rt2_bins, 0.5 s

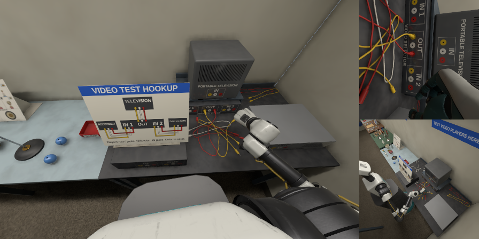R 413 -424 129, 35 -62 -70, 87 50 0, 10, tips 16 29 124, 15 65 126, 6 44 74, -10 40 66, -21 39 60. Base. Head -9 52. Camera 76 -16 661, 59 -9 -80, -15 -99 0

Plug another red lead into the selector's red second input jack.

0 123 126 121 125 128 94 229 128 128 128 128 128 128 128 128 128 128 128 128 128 128 128 128 128 128 128 128
